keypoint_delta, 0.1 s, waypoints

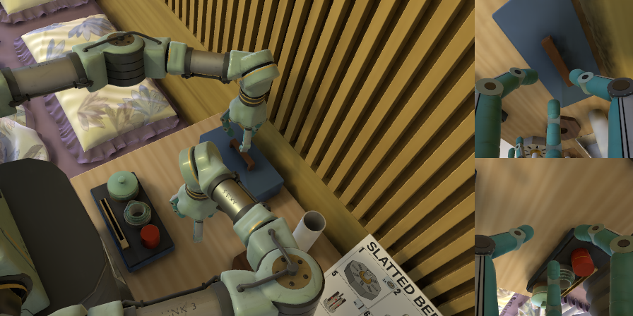R 14 857 407, 0 100 0, -82 0 -57, 57, tips 0 -36 146, 31 19 146, -32 18 146. L 118 816 631, 0 100 0, 83 0 56, 44, tips 0 30 146, 26 -15 146, -26 -15 146. Camera 1741, 11 82 57, 99 -13 0

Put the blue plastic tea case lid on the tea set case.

R534507487506500497494499500t500499500i500500500m500500500 L504518498496499497503499504t500500500i500501500m500500500
